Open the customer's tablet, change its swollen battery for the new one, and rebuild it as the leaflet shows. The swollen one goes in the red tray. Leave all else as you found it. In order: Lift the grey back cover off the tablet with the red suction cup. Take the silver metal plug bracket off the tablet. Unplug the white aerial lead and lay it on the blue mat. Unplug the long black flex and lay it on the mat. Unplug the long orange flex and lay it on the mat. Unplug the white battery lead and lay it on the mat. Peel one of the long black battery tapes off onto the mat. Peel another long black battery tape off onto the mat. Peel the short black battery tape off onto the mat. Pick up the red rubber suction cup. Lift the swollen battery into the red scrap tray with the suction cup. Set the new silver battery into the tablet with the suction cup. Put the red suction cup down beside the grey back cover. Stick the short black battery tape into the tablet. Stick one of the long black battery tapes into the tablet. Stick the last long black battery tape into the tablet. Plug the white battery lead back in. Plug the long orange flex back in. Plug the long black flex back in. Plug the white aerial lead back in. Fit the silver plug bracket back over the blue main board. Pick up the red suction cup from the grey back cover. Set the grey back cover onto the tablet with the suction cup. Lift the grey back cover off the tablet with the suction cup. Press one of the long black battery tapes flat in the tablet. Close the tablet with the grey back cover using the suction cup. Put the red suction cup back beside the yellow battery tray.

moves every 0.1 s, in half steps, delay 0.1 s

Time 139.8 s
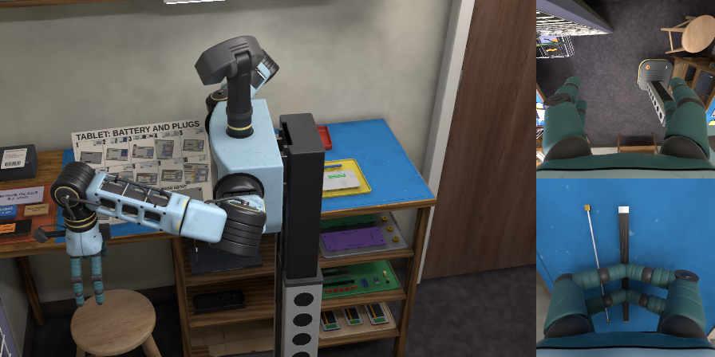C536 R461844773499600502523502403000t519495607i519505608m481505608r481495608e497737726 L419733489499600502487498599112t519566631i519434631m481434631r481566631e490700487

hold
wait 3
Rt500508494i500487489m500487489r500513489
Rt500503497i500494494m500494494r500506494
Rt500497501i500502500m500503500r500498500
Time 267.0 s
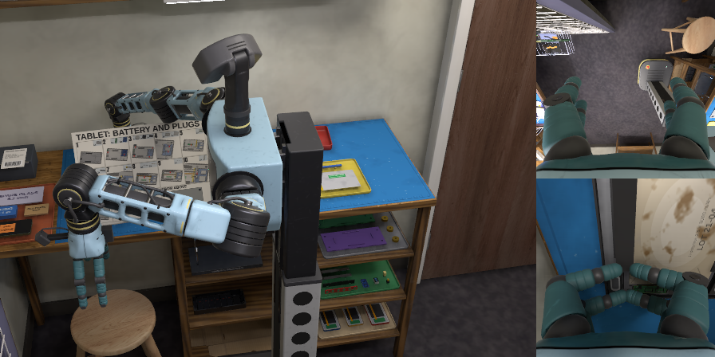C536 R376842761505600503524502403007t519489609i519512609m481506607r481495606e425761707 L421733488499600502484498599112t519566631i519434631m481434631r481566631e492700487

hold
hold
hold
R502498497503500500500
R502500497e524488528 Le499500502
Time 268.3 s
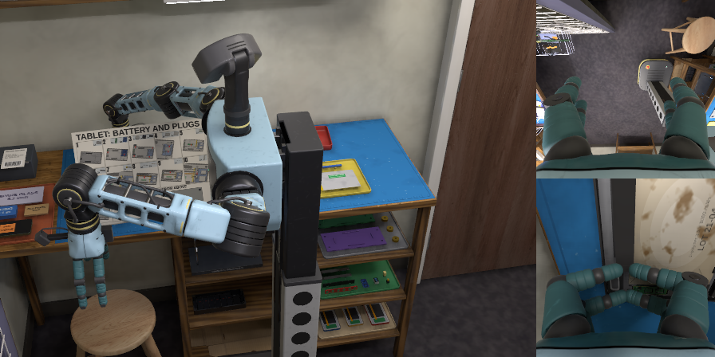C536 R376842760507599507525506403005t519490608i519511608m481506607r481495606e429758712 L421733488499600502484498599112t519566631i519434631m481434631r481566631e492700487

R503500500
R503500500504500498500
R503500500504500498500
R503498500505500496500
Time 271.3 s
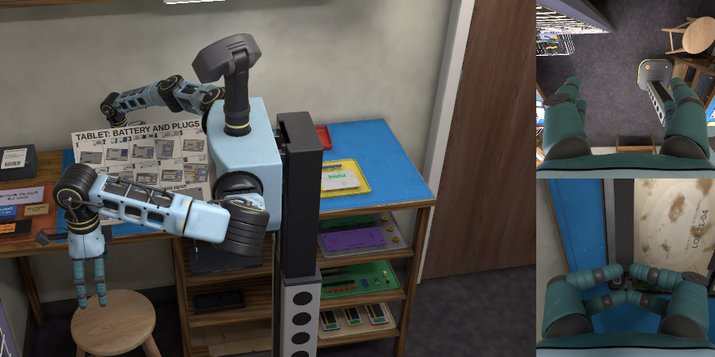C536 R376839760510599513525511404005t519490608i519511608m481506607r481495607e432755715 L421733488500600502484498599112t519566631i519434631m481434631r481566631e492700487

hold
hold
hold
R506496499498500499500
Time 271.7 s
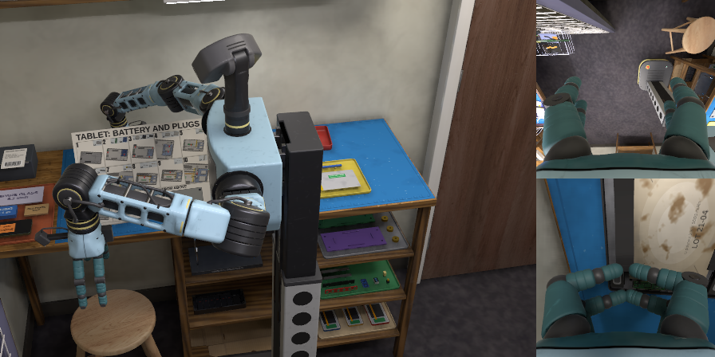C536 R376839761510599513525511404005t519490608i519511608m481506607r481495607e432755715 L421733488499600502484498599112t519566631i519434631m481434631r481566631e492700487

R506492499
R507488500496500499500
R507486500
R507486500496500499500
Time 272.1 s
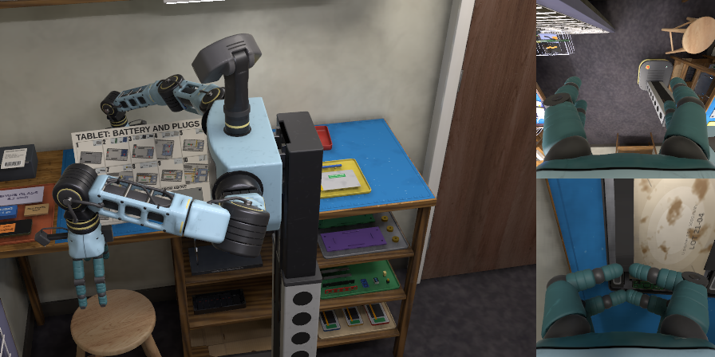C536 R377837761510599511525509403005t519490608i519511608m481506607r481495607e432754716 L421733488500600502484498599112t519566631i519434631m481434631r481566631e492700487

R506488499496500499500
R506488499496500499500
R506486499496500499500
R506486499494500501500
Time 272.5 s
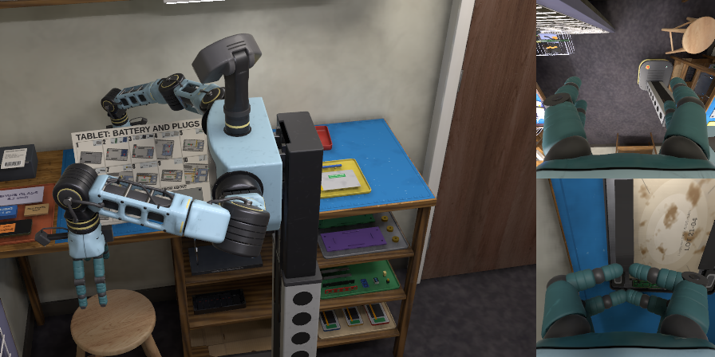C536 R377836761511599509525506403005t519490608i519511608m481506607r481495607e433753716 L421733488499600502484498599112t519566631i519434631m481434631r481566631e492700487

R506486499494500501500
R506486499494502498500
R506486499
R507486498496500499500
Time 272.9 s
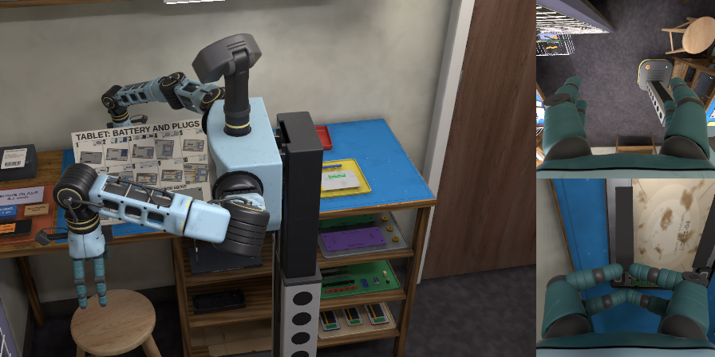C536 R378833761511599506524503403005t519490608i519511608m481506607r481495607e432753716 L421733488499600502484498599112t519566631i519434631m481434631r481566631e492700487

R507488498
R507490498497500500500
R506494499
hold
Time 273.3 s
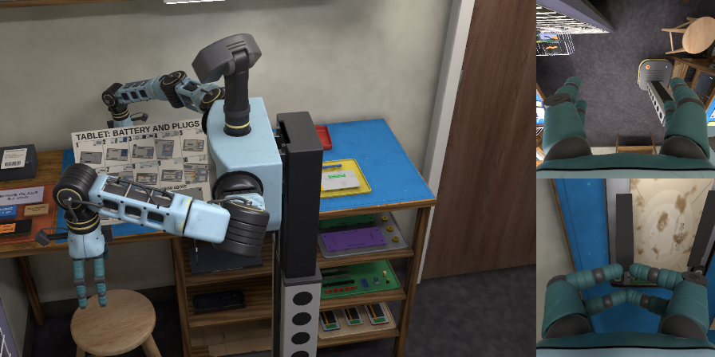C536 R379832761511599504524502403005t519490608i519511608m481506607r481495607e434752717 L421733488499600502484498599112t519566631i519434631m481434631r481566631e492700487

R503498500498500499500
hold
hold
hold
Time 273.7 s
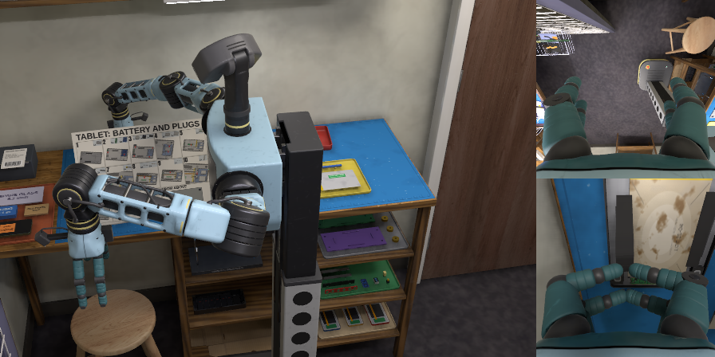C536 R379832761512599504524501403005t519490608i519511608m481506607r481495607e433752717 L421733488500600502484498599112t519566631i519434631m481434631r481566631e492700487

hold
R508482499500500503500
R514464498499500504500
R521446499500500507500
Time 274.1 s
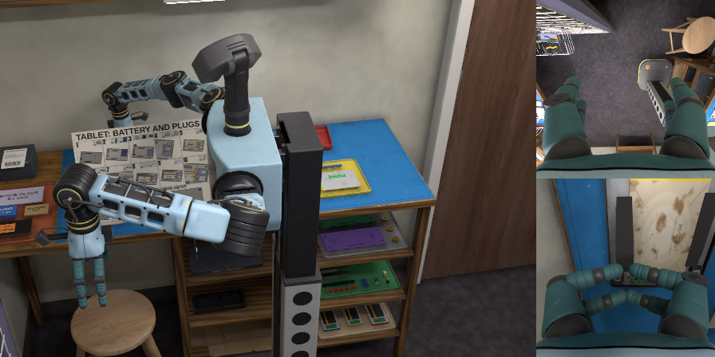C536 R379830761511599504524501403005t519490608i519511608m481506607r481495607e436750719 L421733488500600502484498599112t519566631i519434631m481434631r481566631e492700487

R528438499498500509500
R533434500498500509500
R537434498498500509500
R542442497497500508500
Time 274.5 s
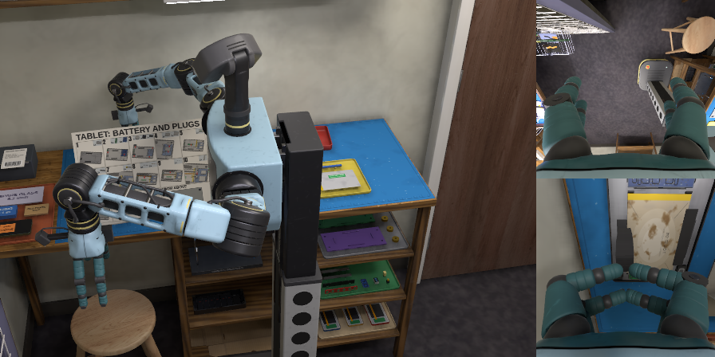C536 R385819761505600504524502403005t519490608i519511608m481506607r481495607e447743726 L421733488500600502484498599112t519566631i519434631m481434631r481566631e492700487

R551452499498500506500
R563466500
R571476499498500503500
R577486498498500503500
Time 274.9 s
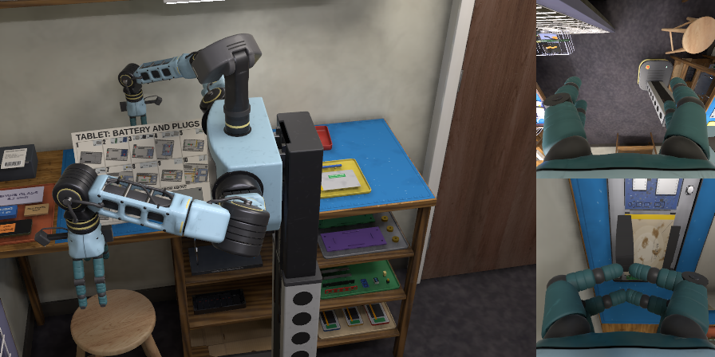C536 R393814761503600504524503403005t519490608i519511608m481506607r481495607e459736729 L421733488500600502484498599112t519566631i519434631m481434631r481566631e492700487

R580488498498500503500
R581492499498500503500
R582492498498500503500
R581492499498500503500e569470495
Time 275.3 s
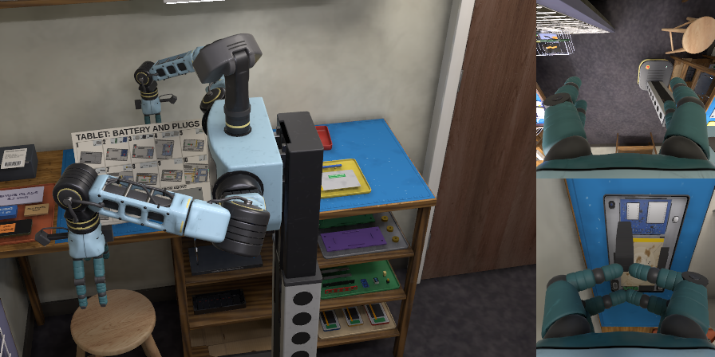C536 R405812761501600503524503403005t519490608i519511608m481506607r481495607e471729730 L421733488500600502484498599112t519566631i519434631m481434631r481566631e492700487

R580492498498500503500e569474492
R581494499498500503500
R581496499
R583498500
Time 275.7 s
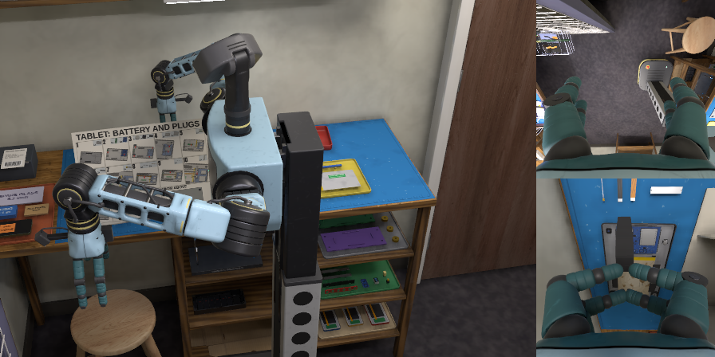C536 R418812760499600502524503403005t519490608i519511608m481506607r481495607e482724728 L421733488500600502484498599112t519566631i519434631m481434631r481566631e492700487

R583498500
R582500502499500502500
R582500502
R580500501e555486477
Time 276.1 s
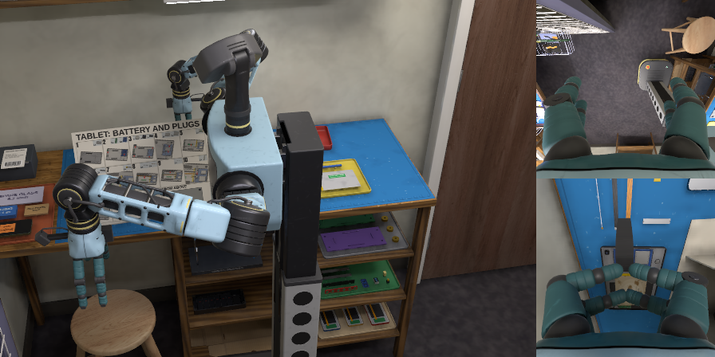C536 R432812761498600502524502403005t519490608i519511608m481506607r481495607e491720725 L421733488500600502484498599112t519566631i519434631m481434631r481566631e492700487

R579500502
R579500502
R579500502499500502500
R580500504
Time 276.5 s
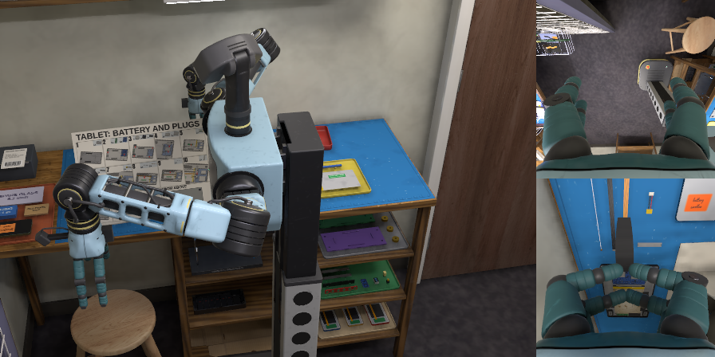C536 R446812761497600502524502403005t519490608i519511608m481506607r481495607e500718721 L421733488499600502484498599112t519566631i519434631m481434631r481566631e492700487

R580502504
R580502504e546496472
R579502502e545496471
R580502501e532484472
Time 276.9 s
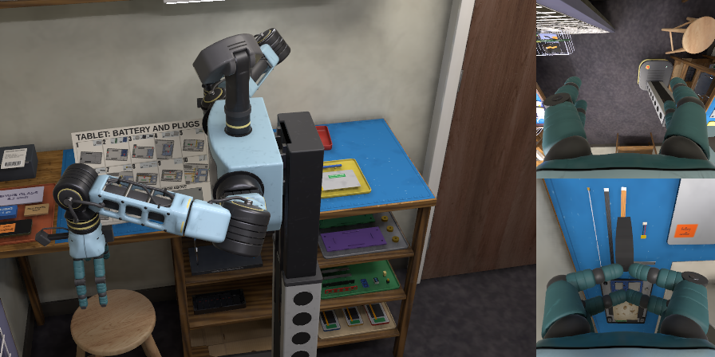C536 R457812762496600502524502403005t519490608i519511608m481506607r481495607e508716716 L421733488499600502484498599112t519566631i519434631m481434631r481566631e492699487

R580502501e517468475
R579500502499500502500e505460476
R578500504e493452482
R579500505e480450487
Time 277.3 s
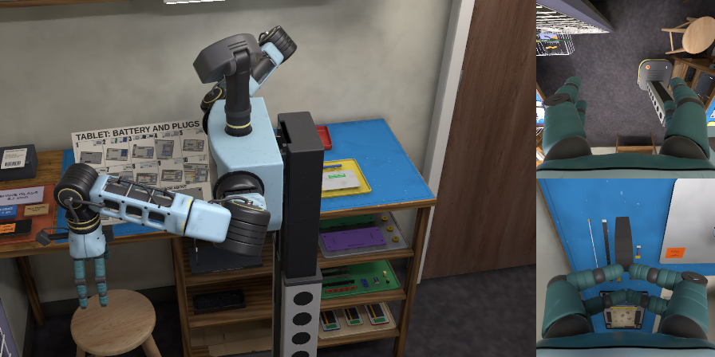C536 R472813762496600501524502403000t519494605i519506604m481506607r481495607e510711712 L421733488499600502484498599112t519566631i519434631m481434631r481566631e492700487

R579502505t500503499i500493497m500491495r500509495e474452491
R578506507t500503499m500491494e479466494
R486498499t500502504i500499505m500499502r500501502e506508502
R460496497
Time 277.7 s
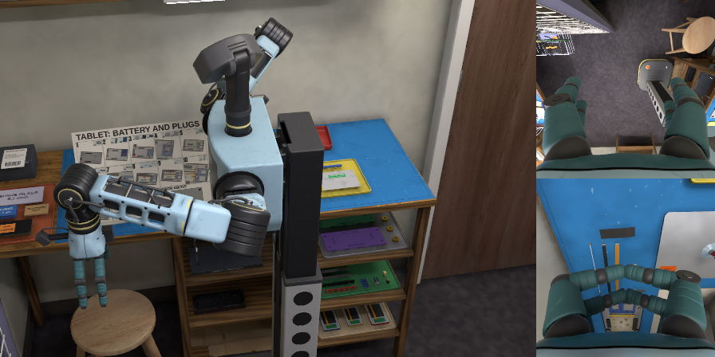C536 R481813763495600501524502403000t519493607i519505607m481506608r481494608e507705711 L421733488499600502484498599112t519566631i519434631m481434631r481566631e492700487

Rt500499501i500501501m500499500r500501499
Rt500503497i500494496m500493495r500508495
Rt500506495i500490492m500488492r500512492
Rt500507495i500489492m500487491r500513491
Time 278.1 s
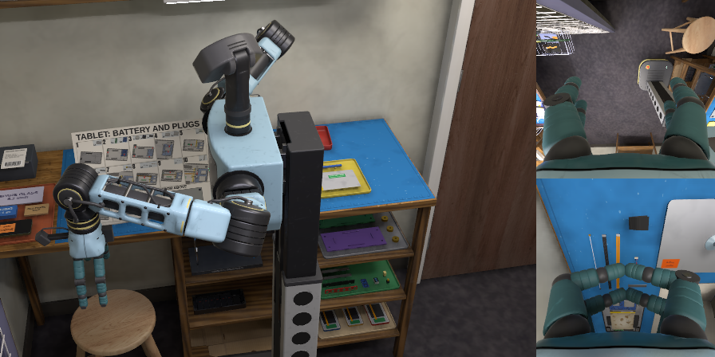C536 R475813762496600501524502403000t519494609i519505608m481506609r481495609e508707711 L421733488499600502484498599112t519566631i519434631m481434631r481566631e492700487

Rm500488491r500512491
hold
hold
R490502497t500505496i500493494m500491492r500509492e489496504
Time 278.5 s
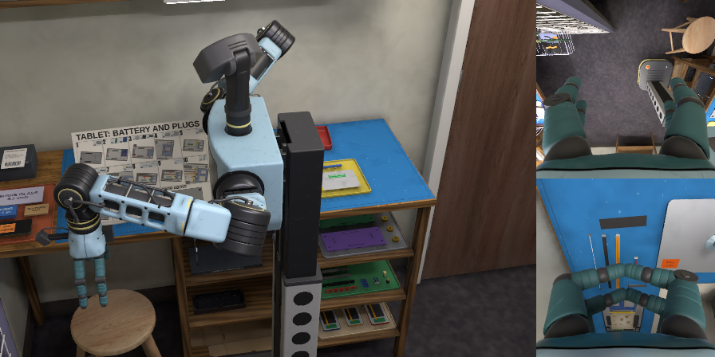C536 R475813762496600501524502403000t519494608i519504608m481505609r481495609e508707711 L421733488499600502484498599112t519566631i519434631m481434631r481566631e492700487

R472508491t500499498i500500497m500499496r500501496e470488512
R453514486t500493500i500508500m500507499r500492499e456486522
R435518483t500491501i500510501m500510500r500490500e449492527
R426520481i500509502m500508501
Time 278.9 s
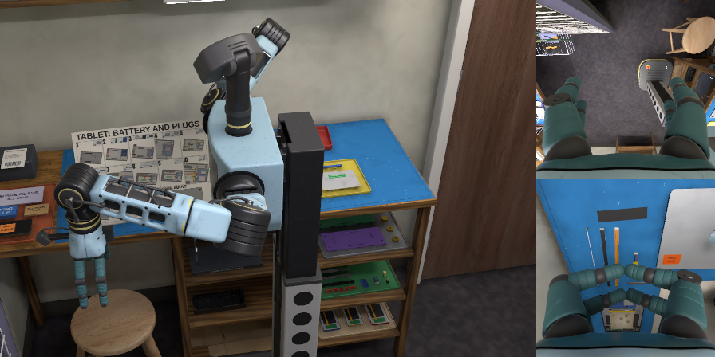C536 R467815760496600501524502403009t519487609i519512608m481512609r481488609e503706714 L421733488499600502484498599112t519566631i519434631m481434631r481566631e492700487

R420522479
R419522478
R417524477
R417524477
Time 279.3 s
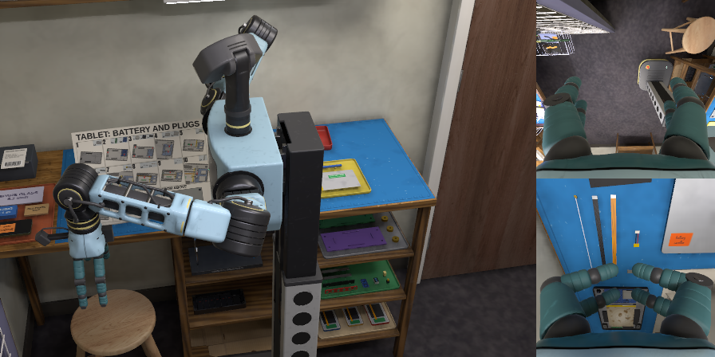C536 R455818757496600501524502403014t519485609i519515609m481515609r481485609e493706719 L421733488499600502484498599112t519566631i519434631m481434631r481566631e492700487

R417524480
R417524480
R419524478e452526524
R418524475
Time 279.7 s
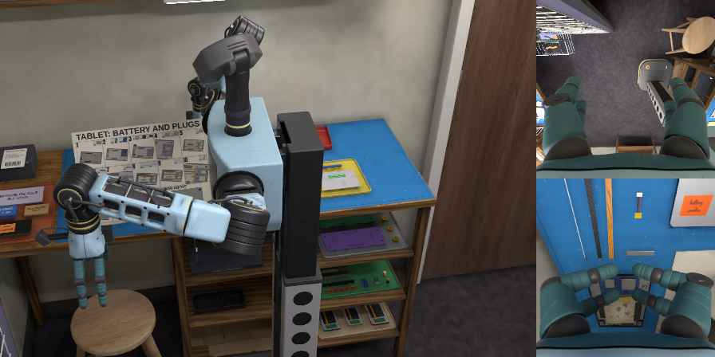C536 R441822754496600501524502403014t519485609i519515609m481515609r481485609e484709723 L421733488499600502484498599112t519566631i519434631m481434631r481566631e492700487

R420522476
R420522476
R420522476
R418522475
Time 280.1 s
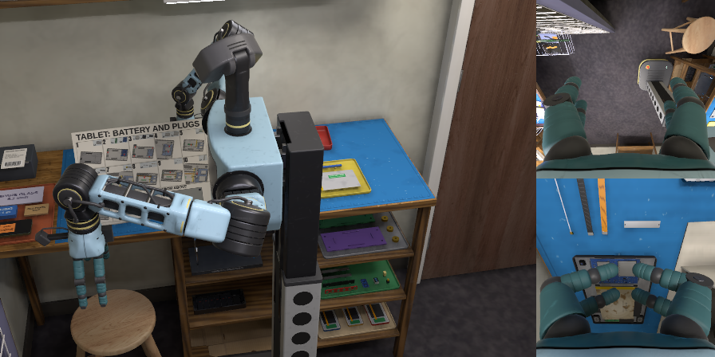C536 R426827750496600501524502403014t519485609i519515609m481515609r481485609e476715727 L421733488499600502484498599112t519566631i519434631m481434631r481566631e492700487

R418522475
R417522474
R419522471500500503500
R419520468
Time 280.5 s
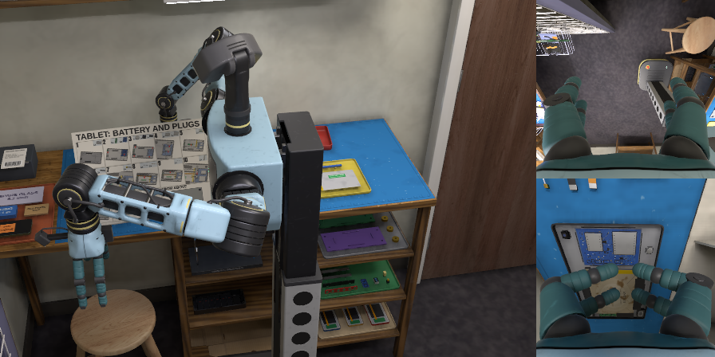C536 R412831746496600501524502403014t519485609i519515609m481515609r481485609e468722729 L421733488499600502484498599112t519566631i519434631m481434631r481566631e492700487

R422520468500500503500
R422518468
R423518466
R423518466500500503500
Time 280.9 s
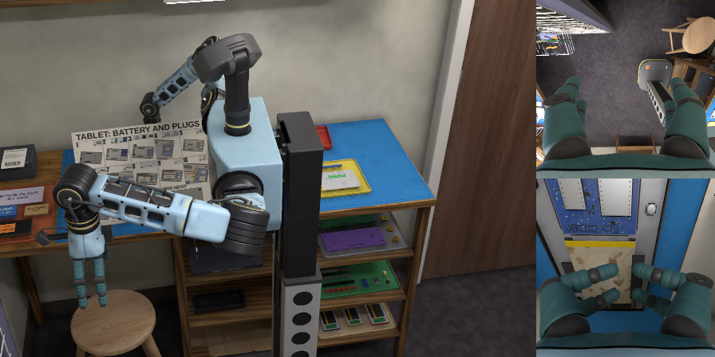C536 R400834741496600500524502403014t519485609i519515609m481515609r481485609e461730729 L421733488499600502484498599112t519566631i519434631m481434631r481566631e492700487

R423518466
R426518468500500503500
R433518472500500503500
R445520473
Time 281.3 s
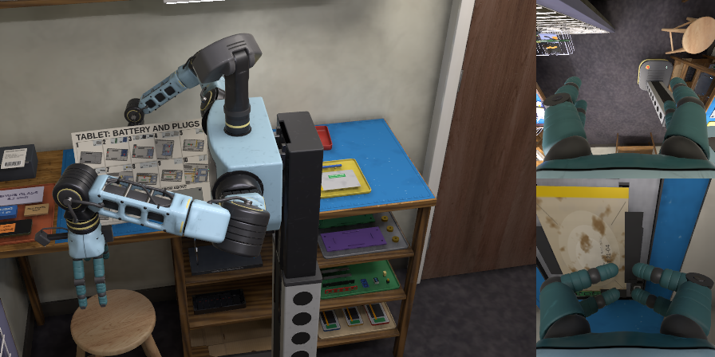C536 R388837736495600500524501403014t519485609i519515609m481515609r481485609e454740728 L421733488499600502484498599112t519566631i519434631m481434631r481566631e492700487

R457522477
R472520484
hold
hold
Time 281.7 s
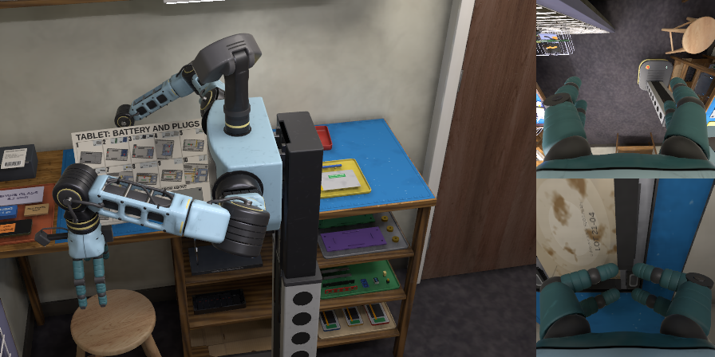C536 R381840733494600500524502403014t519485609i519515609m481515609r481485609e450746726 L421733488499600502484498599112t519566631i519434631m481434631r481566631e492700487

hold
hold
R501500498
R498502499500502500500
R497504500
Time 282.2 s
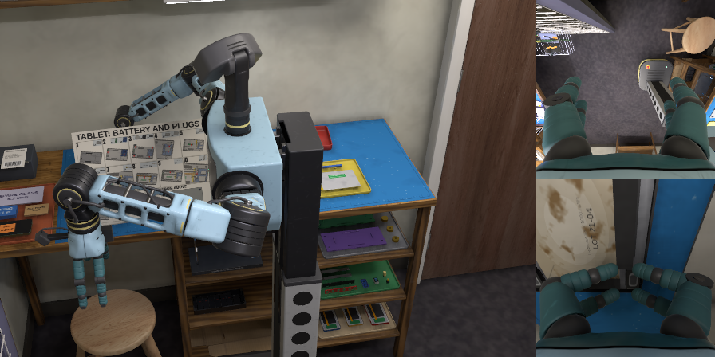C536 R381841733494600500524502403014t519485609i519515609m481515609r481485609e450746726 L421733488499600502484498599112t519566631i519434631m481434631r481566631e492700487

hold
hold
R500500500
hold
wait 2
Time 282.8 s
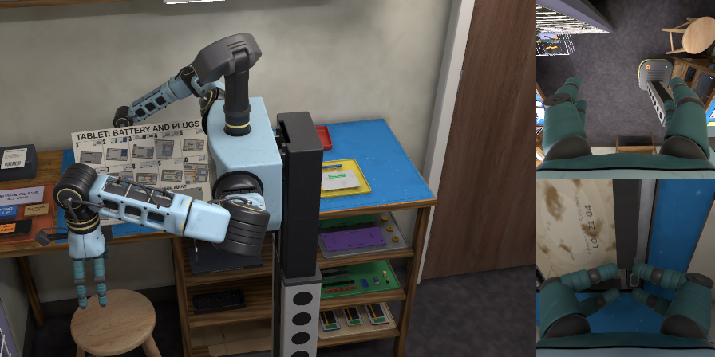C536 R381841733494600500524502403014t519485609i519515609m481515609r481485609e449747726 L421733488499600502484498599112t519566631i519434631m481434631r481566631e492700487

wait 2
R503502500
hold
R503504500
R501504498
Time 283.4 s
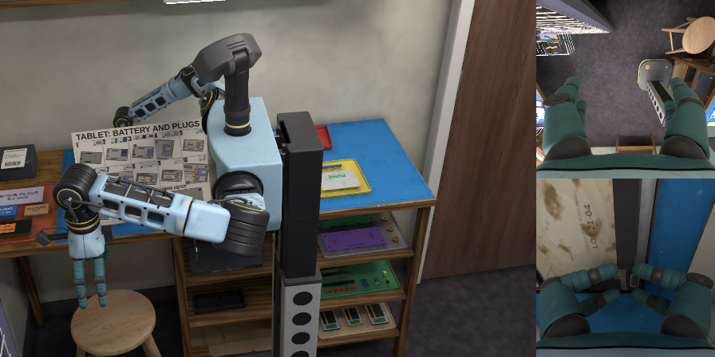C536 R381842733494600500524502403014t519485609i519515609m481515609r481485609e449747726 L421733488499600502484498599112t519566631i519434631m481434631r481566631e492700487

R501504498
R503498500
hold
hold
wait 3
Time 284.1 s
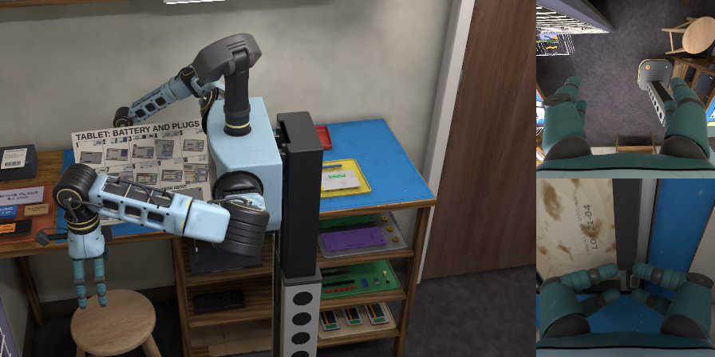C536 R381842733494600500524502403014t519485609i519515609m481515609r481485609e449747726 L421733488499600502484498599112t519566631i519434631m481434631r481566631e492700487

hold
R501500498
hold
R501502498
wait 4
Rt500505500i500495500m500495500r500505500
hold
Ri500495500m500495500r500505500
Rt500499500i500499500m500495500r500505500
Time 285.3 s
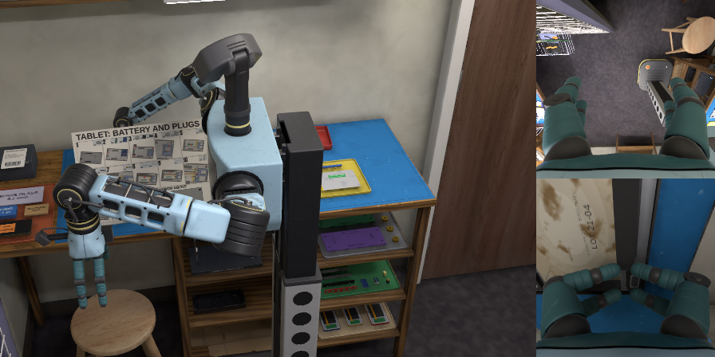C536 R381842733494600501524502403009t519487609i519513610m481511609r481489609e449747726 L421733488499600502484498599112t519566631i519434631m481434631r481566631e492700487

Ri500500499m500495500r500505500
Rm500495500r500505500
Rt500501499i500498499m500499499r500500499
Rt500503499i500496498m500498498r500502498
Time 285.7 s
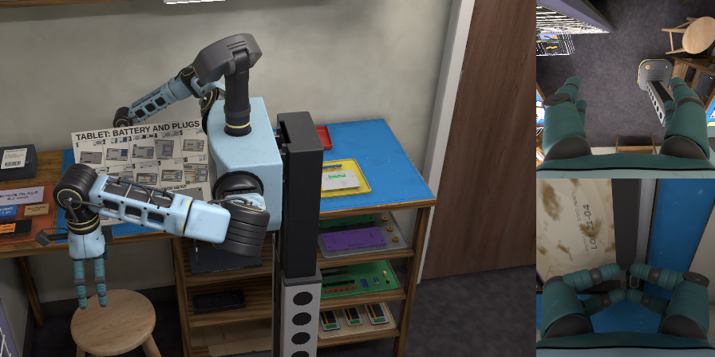C536 R381842733494600500524502403010t519487608i519513609m481507609r481493609e449747726 L421733488499600502484498599112t519566631i519434631m481434631r481566631e492700487

Rt500504498i500493497m500496496r500504496
hold
Ri500493496
hold
hold
Rt500506497i500492495m500495497r500505497
Rt500508495i500489492m500492494r500508494
Ri500488492
hold
Rm500492494
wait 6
R501500498500502500500
R503498500500502497500
hold
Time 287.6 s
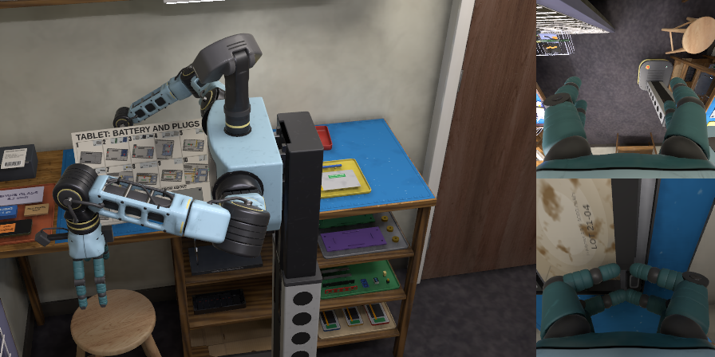C536 R381842733495600500523502403009t519487609i519512609m481505608r481494607e449748726 L421733488499600502484498599112t519566631i519434631m481434631r481566631e492700487

R502500501498500496500
hold
R501498498498500496500
hold
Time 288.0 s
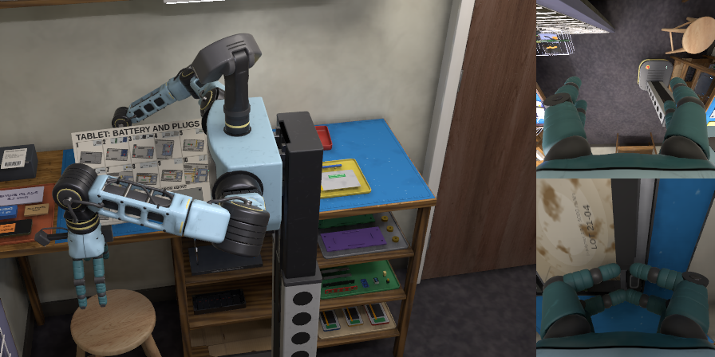C536 R381842733497600500523500403009t519487609i519512610m481505608r481494607e448748725 L421733488499600502484498599112t519566631i519434631m481434631r481566631e492700487

R501500498498500496500
R501500498498500496500
R503500500499500494500
hold
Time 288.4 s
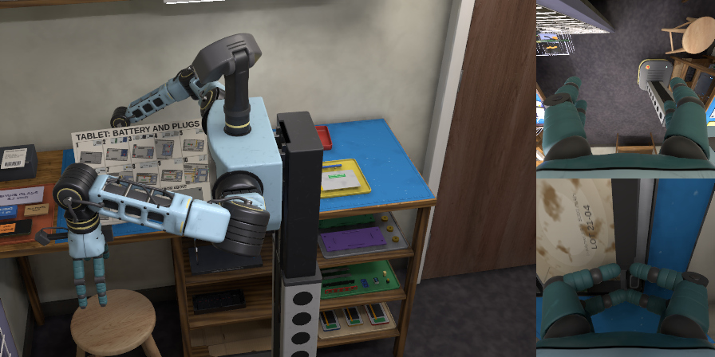C536 R381842733499600498523499403009t519487609i519512610m481505608r481494607e447749725 L421733488499600502484498599112t519566631i519434631m481434631r481566631e492700487

R502500501501500496500
R502498501500500497500t500508495r500508494
R502498501498500496500
R501498498498500496500i500488491
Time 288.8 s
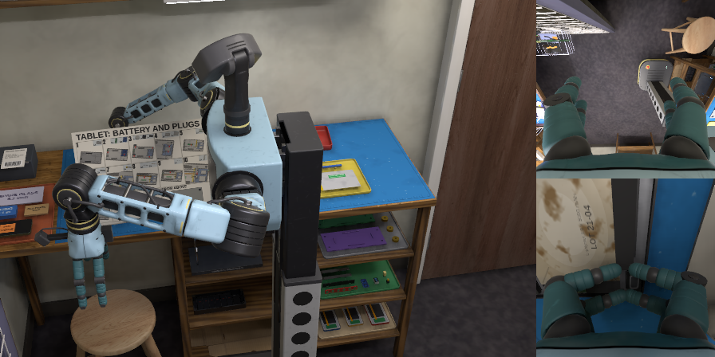C536 R381842733502600498523498403007t519488609i519511609m481505608r481494607e446750724 L421733488499600502484498599112t519566631i519434631m481434631r481566631e492700487

R501500498499500494500
hold
R503500500499500494500
hold
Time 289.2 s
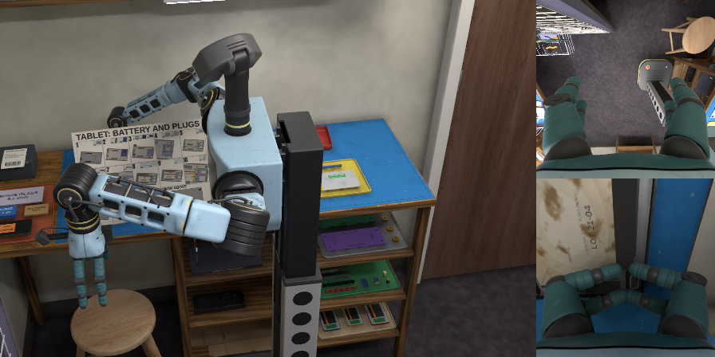C536 R381842733504600498523497403007t519488609i519511610m481505607r481495607e445751724 L421733488499600502484498599112t519566631i519434631m481434631r481566631e492700487

R503500500499500494500
R503500500499500494500
R501500498499500494500
R501500498499500494500
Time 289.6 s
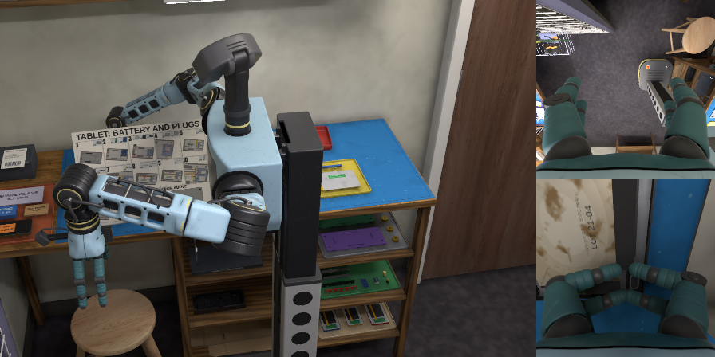C536 R381842733506600497523495403007t519488609i519511610m481505607r481495607e444752723 L421733488499600502484498599112t519566631i519434631m481434631r481566631e492700487

R501500498499500494500
hold
hold
hold
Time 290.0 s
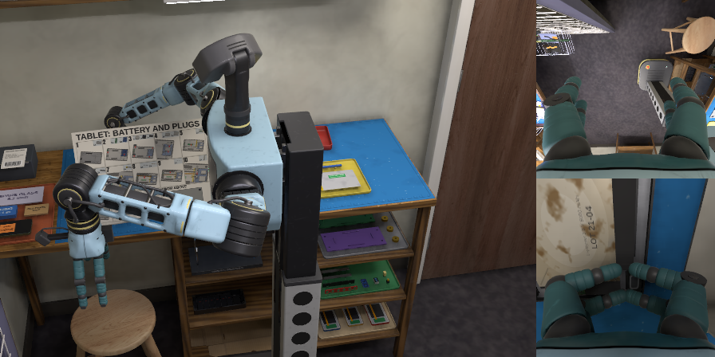C536 R381842733508600496523494403007t519488609i519511610m481505607r481495607e444753723 L421733488499600502484498599112t519566631i519434631m481434631r481566631e492700487

hold
hold
hold
R501500498500500497500
hold
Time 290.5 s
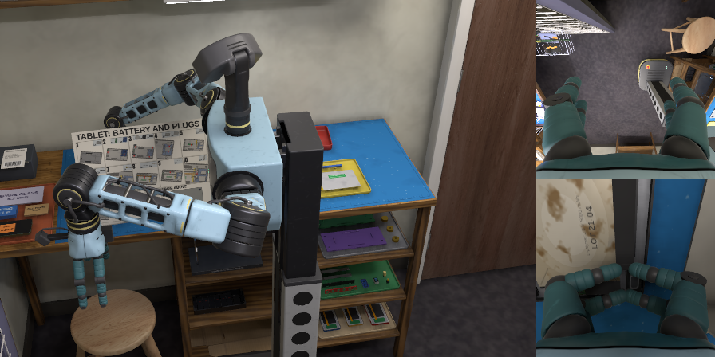C536 R381842733509600496523494403007t519488609i519511610m481505607r481495607e443753723 L421733488499600502484498599112t519566631i519434631m481434631r481566631e492700487

R501500498501500496500
hold
R501500498501500496500
hold
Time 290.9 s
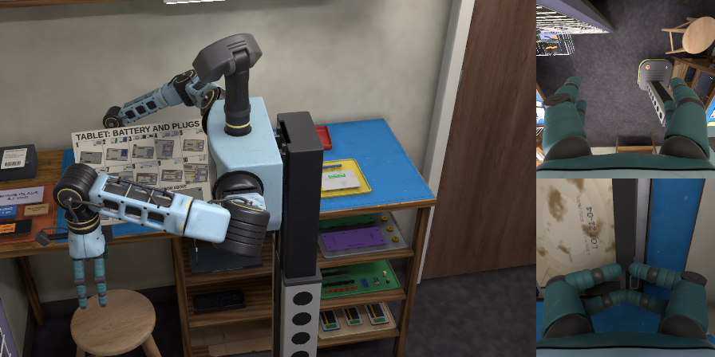C536 R381842733511599496523494403007t519488609i519511610m481505607r481495607e443753722 L421733488499600502484498599112t519566631i519434631m481434631r481566631e492700487

R500500500501500496500
R501500498501500496500
R501500498499500494500
hold
